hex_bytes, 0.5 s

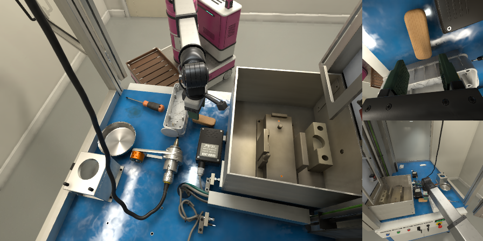R 0 630 430, 0 100 -1, -39 0 -92, 53. Camera 697, -8 85 52, 100 9 0

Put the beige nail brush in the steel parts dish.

82D7F58738017F27E46FE
